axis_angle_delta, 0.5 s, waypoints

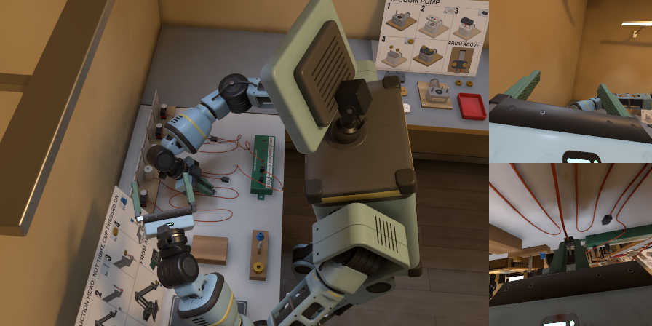R 427 -115 73, -69 0 -72, 3 -100 -2, 15. L 504 145 467, 31 -89 34, -94 -35 -6, 110. Base. Camera 291 833 1462, 2 -61 -79, -100 -7 3

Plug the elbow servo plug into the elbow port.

right position: -3.3 -4.3 7.3; rotation: 0.58 -0.57 0.58 31.2; gripper: 0.0
left position: 0.0 0.0 0.0
base: 0.0 0.0 0.0
